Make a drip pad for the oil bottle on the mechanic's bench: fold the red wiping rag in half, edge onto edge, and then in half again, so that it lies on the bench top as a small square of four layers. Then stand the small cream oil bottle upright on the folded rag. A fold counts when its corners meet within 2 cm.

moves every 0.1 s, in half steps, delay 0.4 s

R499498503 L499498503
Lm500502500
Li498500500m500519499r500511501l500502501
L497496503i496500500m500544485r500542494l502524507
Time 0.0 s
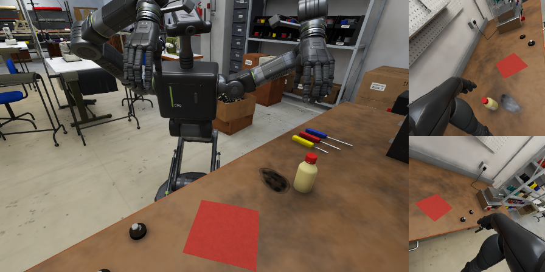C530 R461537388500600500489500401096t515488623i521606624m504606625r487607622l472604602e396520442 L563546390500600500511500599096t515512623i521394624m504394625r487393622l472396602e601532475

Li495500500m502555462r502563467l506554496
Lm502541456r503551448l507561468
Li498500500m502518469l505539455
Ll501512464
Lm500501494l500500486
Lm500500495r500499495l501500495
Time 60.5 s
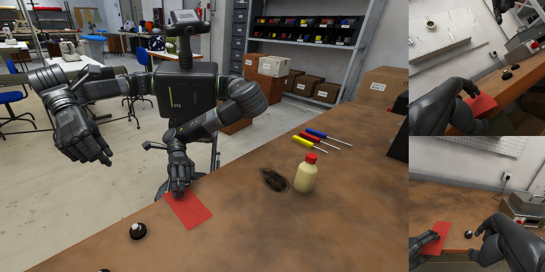C530 R438575352544590506532490406017t515524625i515570626m506544574r490540566l478540559e372564435 L475615363507569428474571566047t515485624i524423625m506422625r490459566l479461560e532559408

L500494506t500496500i500505500m500505500
L498492507t500496500i500505500m500505500
L499492509t500496500i500505500m500505500
L499494509t500496500i500505500m500505500
L500494506t500496500i500505500m500505500
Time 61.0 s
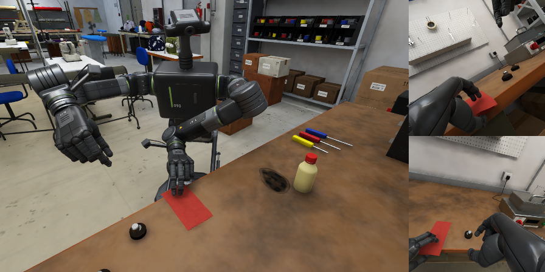C530 R438575352544590506532490406017t515524625i515570626m506544574r490540566l478540559e372564435 L475614364507569428474571566035t515479624i524429625m506429625r490459566l479461560e531558408

L498494507t500496500i500505500m500505500
L498492507t500495500i500506500m500505500
L498494507t499495500i500506500m500505500
L500494506t499495500i500506500m500505500
L501494508t500495500i500506500m500505500
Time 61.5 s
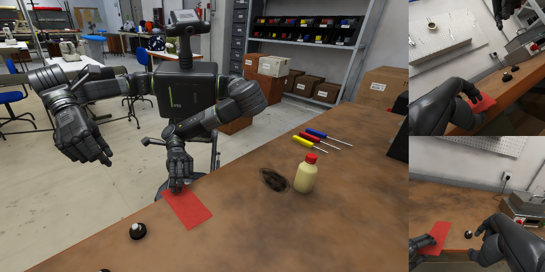C530 R438575352544590506532490406017t515524625i515570626m506544574r490540566l478540559e372564435 L474613365507569428474571566020t516473624i524438626m506438625r490459566l479461560e531558408

L500494506t500495500i500506500m500505500
L500494504t500495500i500506499m500505500
Lt500495500i499507499m500505500
Lt500495500m500505500
Lt500494500m500505500
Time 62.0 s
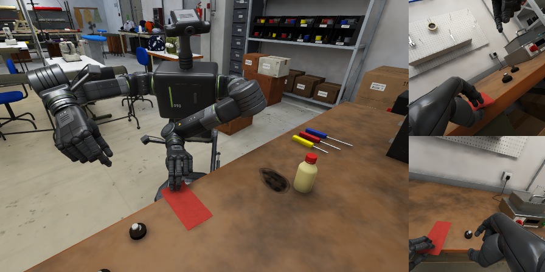C530 R438575352544590506532490406017t515524625i515570626m506544574r490540566l478540559e372564435 L473612367507569428474571566004t515466624i524447626m506445626r490459566l479461560e531557408

Lt500492499
Lt501492498i499503499m500504498l500500499
Lt502487496i498505498m499507496r500500498l500500498
Lt502483494i498507497m499509495r500500497l501500497
hold
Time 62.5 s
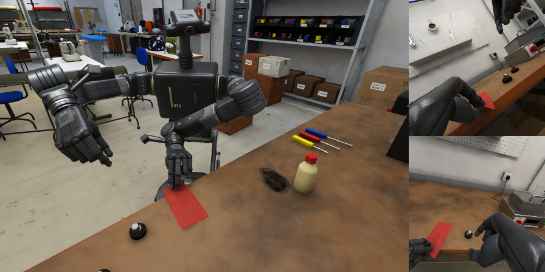C530 R438575352544590506532490406017t515524625i515570626m506544574r490540566l478540559e372564435 L473611367507569428474571566000t514463626i524452625m506450627r490459566l479461560e531557408

Lr500500497l501499497
Lr500500497
L504492499503500503500t502486495i497506498m499507496l500500498
L508476493514498508500t502487496r499500497l500500498e527476505
L513460484524498512500t502488496i498505498l500500498
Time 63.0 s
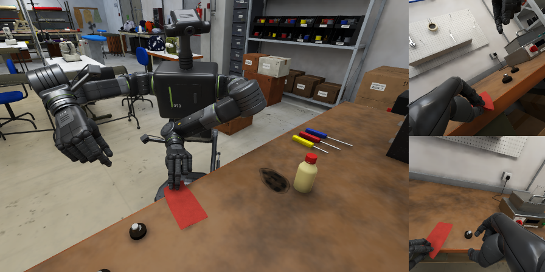C530 R438575352544590506532490406017t515524625i515570626m506544574r490540566l478540559e372564435 L473611367507569428474571566000t514462625i525452625m507450627r491459562l479461557e531557408

L515454477530496518500m499506497r500499497l500499498
L518462474533496520500t502489497
L519466471533496520500l500499499
L520472469533498520500i498504498r499499500
L520478469534498521500e545492511
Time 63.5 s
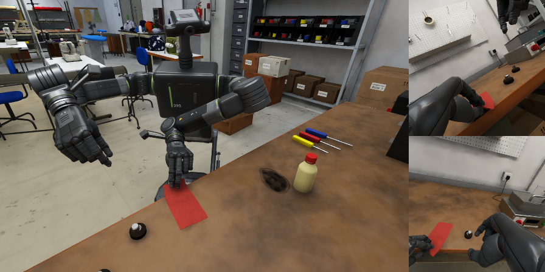C530 R438575352544590506532490406017t515524625i515570626m506544574r490540566l478540559e372564435 L475606364503579439468558574000t514462625i525452625m506450627r490459558l479460553e538552410

L522484468533498520500
L521490466533496520500t501490497m500506497r500500501l500500501
L521496464531496520500
L523500464534496521500
L523504466533498520500
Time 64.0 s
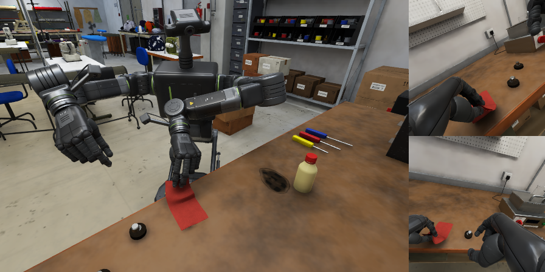C530 R438575352544590506532490406017t515524625i515570626m506544574r490540566l478540559e372564435 L479601358490592462458531586000t514462625i525452625m506450627r490458558l478459552e550550412

L523506464531498520500
L523512464531496520500
L523514466531496520500
L519520471530498518500
L517526477525498516500
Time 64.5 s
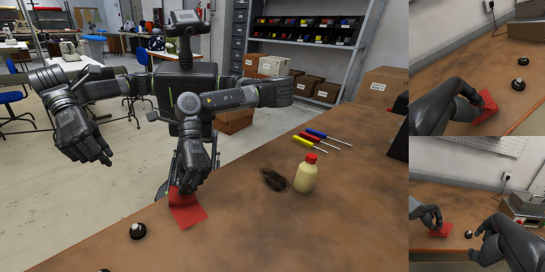C530 R438575352544590506532490406017t515524625i515570626m506544574r490540566l478540559e372564435 L483601350475596490453497588000t514462625i525452625m507450627r490458558l478459553e555554413

L511528483519498510500e485518493
L505516492508498505500
L502502499
hold
hold
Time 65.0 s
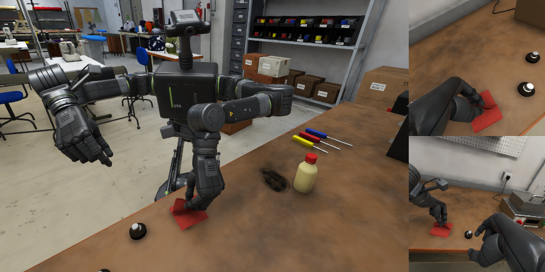C530 R438575351544590506532490406017t515524625i515570626m506544574r490540566l478540559e372564435 L488608342459590514454466582000t515462625i525451625m507450627r490458558l478459553e554561411

hold
hold
hold
hold
hold
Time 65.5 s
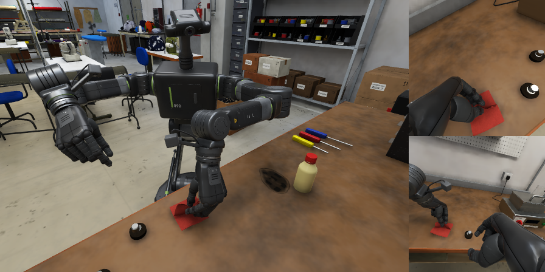C530 R438575352544590506532490406017t515524625i515570626m506544574r490540566l478540559e372564435 L488608342458590515454465582000t515462625i525451625m507450627r490458558l478459553e554561411

hold
hold
hold
hold
hold
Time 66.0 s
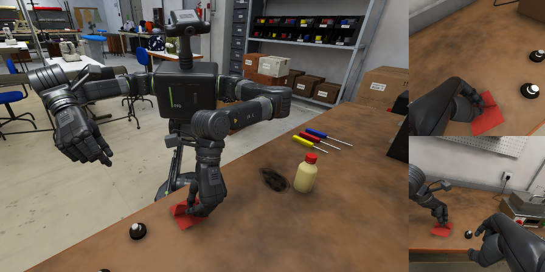C530 R438575352544590506532490406017t515524625i515570626m506544574r490540566l478540559e372564435 L488608342458590515454465582000t515462625i525451625m507450627r490458558l478459553e554561411

hold
hold
hold
hold
hold
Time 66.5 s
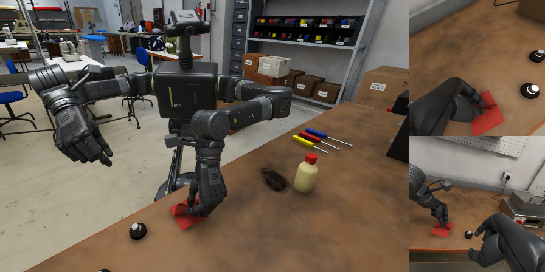C530 R438575352544590506532490406017t515524625i515570626m506544574r490540566l478540559e372564435 L488608342458590515454465582000t514462625i525452625m507450627r490458558l478459553e554561411

hold
hold
hold
hold
hold
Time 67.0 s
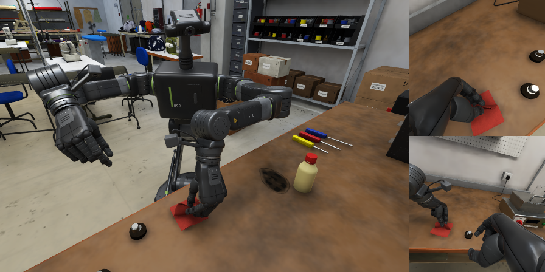C530 R438575352544590506532490406017t515524625i515570626m506544574r490540566l478540559e372564435 L488608342458590515454465582000t514462625i525452625m507450627r490458558l478459553e554561411

hold
hold
hold
hold
hold
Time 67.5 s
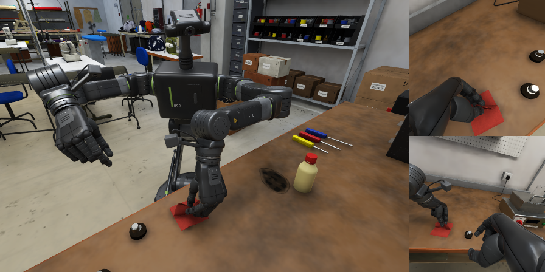C530 R438575352544590506532490406017t515524625i515570626m506544574r490540566l478540559e372564435 L488608342458590515454465582000t514462625i525452625m507450627r490458558l478459553e554561411

hold
hold
hold
hold
hold
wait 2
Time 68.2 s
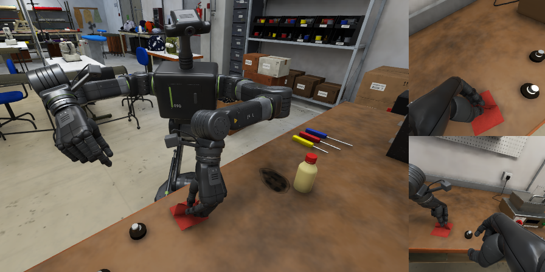C530 R438575352544590506532490406017t515524625i515570626m506544574r490540566l478540559e372564435 L488608342458590515454465582000t514462625i525452625m507450627r490458558l478459553e554561411

hold
hold
hold
hold
hold
hold
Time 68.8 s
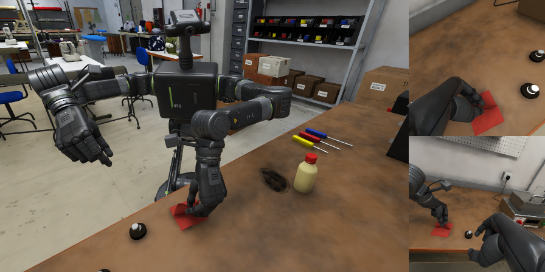C530 R438575352544590506532490406017t515524625i515570626m506544574r490540566l478540559e372564435 L488608342458590515454465582000t514462625i525452625m507450627r490458558l478459553e554561411

hold
hold
hold
hold
hold
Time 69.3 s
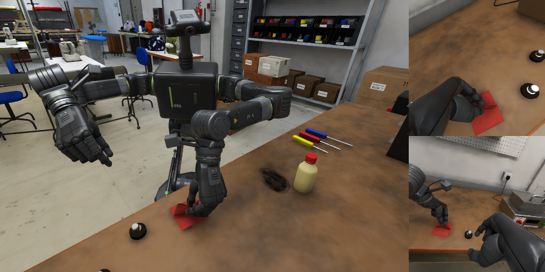C530 R438575352544590506532490406017t515524625i515570626m506544574r490540566l478540559e372564435 L488608342458590515454465582000t514462625i525452625m507450627r490458558l478459553e554561411

hold
hold
hold
hold
hold
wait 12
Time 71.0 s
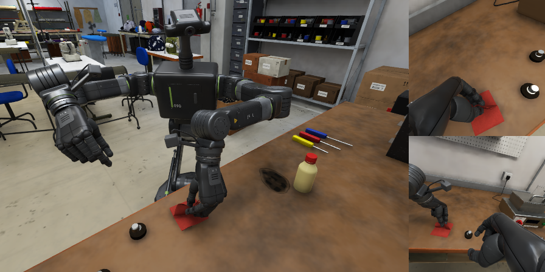C530 R438575352544590506532490406017t515524625i515570626m506544574r490540566l478540559e372564435 L488608342458590515454465582000t514462625i525452625m507450627r490458558l478459553e554561411

hold
hold
hold
hold
hold
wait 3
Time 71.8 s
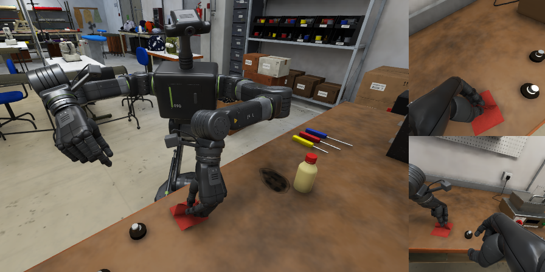C530 R438575352544590506532490406017t515524625i515570626m506544574r490540566l478540559e372564435 L488608342458590515454465582000t514462625i525452625m507450627r490458558l478459553e554561411

hold
hold
hold
hold
hold
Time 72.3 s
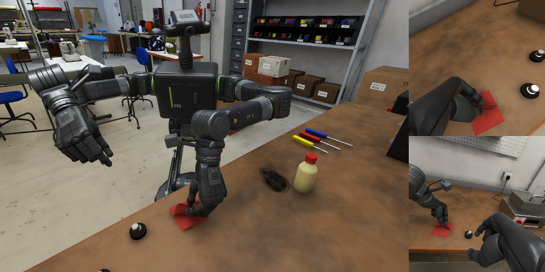C530 R438575352544590506532490406017t515524625i515570626m506544574r490540566l478540559e372564435 L488608342458590515454465582000t514462625i525452625m507450627r490458558l478459553e554561411

hold
hold
hold
hold
hold
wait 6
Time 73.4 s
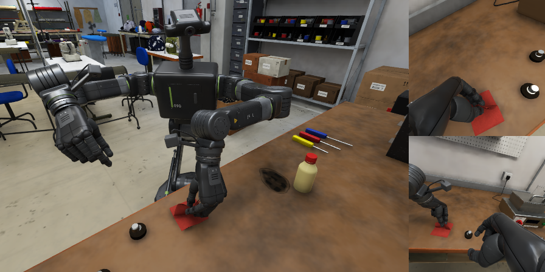C530 R438575352544590506532490406017t515524625i515570626m506544574r490540566l478540559e372564435 L488608342458590515454465582000t514462625i525452625m507450627r490458558l478459553e554561411

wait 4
L502494499492500497500t501491497i498504499m499505497
L505490496486500492500t501498499i500497501m500498499r500500502l501501502
L506490493483500489500t501508499i501487502m500486500r500500504l501502503
L506494493481500490500t500513499i500481500m500482499r500501504l500501502
L504496494481500490500t500514499i501481499m499484499r500500502l501502503
L504494494481500490500t500508500i499488498r500500502l501501503
L504492494483500489500r500500502
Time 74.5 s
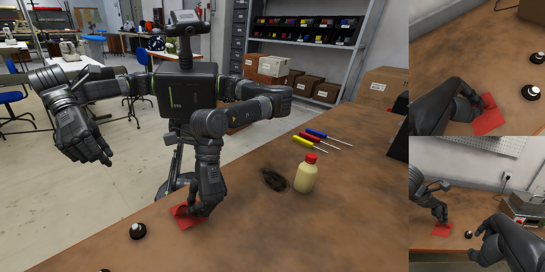C530 R438575352544590506532490406017t515524625i515570626m506544574r490540566l478540559e372564435 L489607340462592508453473584000t515463625i524450626m507446626r490459560l479460555e554559411

L505492496484500491500r500500502
L506492493489500493500r500500502l500500501
L508492493
L509478496r500501501
L511462502
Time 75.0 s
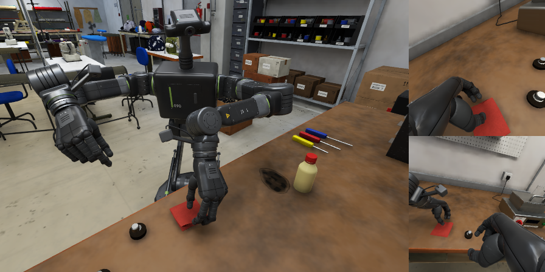C530 R438575351544590506532490406017t515524625i515570626m506544574r490540566l478540559e372564435 L490606338470595494451491587030t515476624i524431626m506430625r490459564l479462559e555558412

L520442507l500499500e510472509
L528432513501502497500e516466513
L536428516503510490500e513464512
L541432519506516483500e511466513
L544432520507518478500
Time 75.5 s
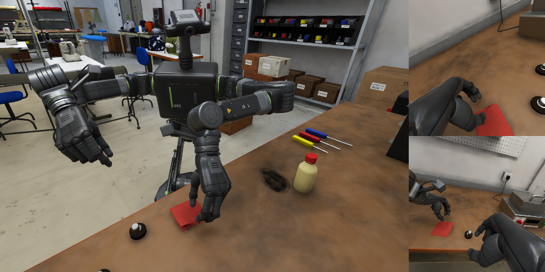C530 R438575351544590506532490406017t515524625i515570626m506544574r490540566l478540559e372564435 L493598337472596492451493587030t515476624i524431626m506430625r490460566l479461559e557555413

L542438521507516480500
L534450517505512485500
L526462514505508490500
L514478510502504493500
L506490504
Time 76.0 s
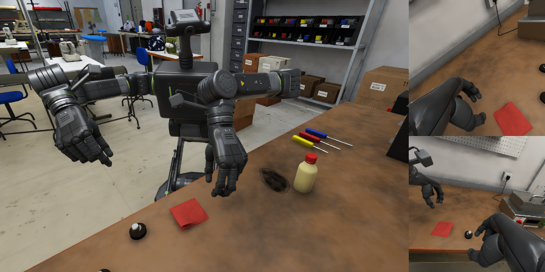C530 R438575352544590506532490406017t515524625i515570626m506544574r490540566l478540559e372564435 L503583341484599498461495592030t515476624i524431626m506430625r490460566l479461559e561546417

hold
hold
hold
hold
hold
L499498503
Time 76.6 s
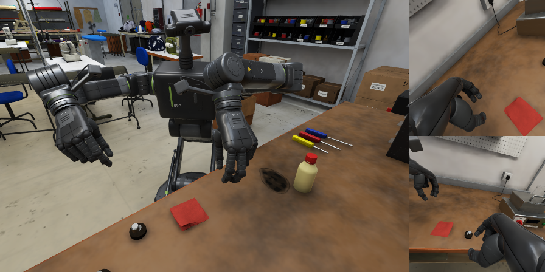C530 R438575351544590506532490406017t515524625i515570626m506544574r490540566l478540559e372564435 L507578343489599501464496593030t515476624i524431626m506430625r490460566l479461559e562544418

hold
L499498503
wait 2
L521494511500502500500t500506500i500494500m500495500
L545490522499502498500t500511500i500489500m500489500
L574486532499502496500t500516500i500485500m500485500
L589484539500502496500t500518500i500483500m500483500e569498542
L602484543500504496500t500516500i500484500m500485500
L606486543500504496500
L607490545500504494500
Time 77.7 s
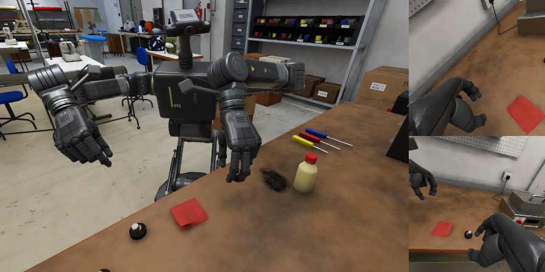C530 R438575351544590506532490406017t515524625i515570626m506544574r490540566l478540559e372564435 L512577345490600500465496593045t515483624i524423626m506423625r490460566l479461559e569544422

L607492545500502494500m500498500
L609496546500502494500e568522566
L607498545500504494500e561524567
L604500544e554526565
L595498541500502496500
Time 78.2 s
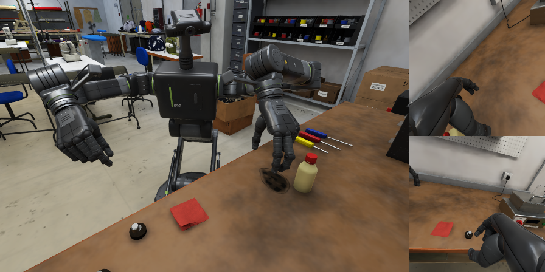C530 R438575352544590506532490406017t515524625i515570626m506544574r490540566l478540559e372564435 L541575357495600500467499595082t515502624i524405626m506405625r490460566l479461559e589548436

L577500535500502496500
L554498524500502496500
L526498514
hold
hold
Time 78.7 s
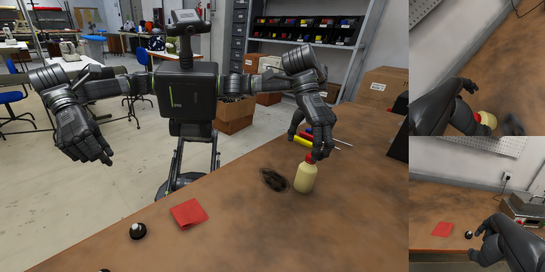C530 R438575352544590506532490406017t515524625i515570626m506544574r490540566l478540559e372564435 L565575366499600500469500595082t515502624i524404626m506405625r490460566l479461559e602554452

hold
hold
hold
hold
L498496501
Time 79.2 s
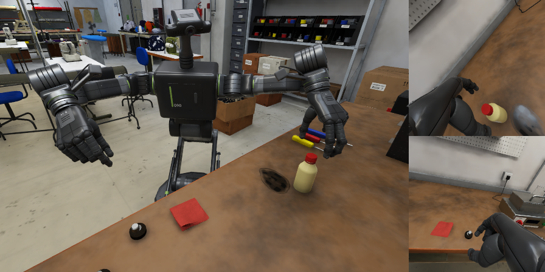C530 R438575351544590506532490406017t515524625i515570626m506544574r490540566l478540559e372564435 L570575368500600500470500595082t515502624i524404626m506405625r490460566l479461559e603555454

hold
hold
L497496503
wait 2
L499516503
L499536503
L499556503
L499562503
L499564503
L499560503
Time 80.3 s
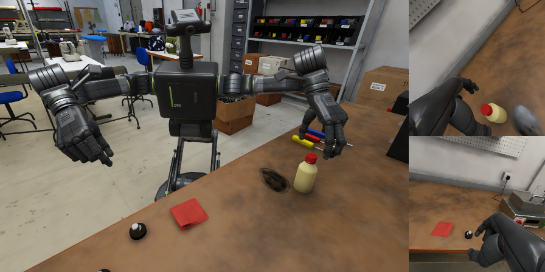C530 R438575352544590506532490406017t515524625i515570626m506544574r490540566l478540559e372564435 L570580368500600500470500595082t515502624i524404626m506405625r490460566l479461559e604557455

L497552503
L497540503
L499522503
hold
hold
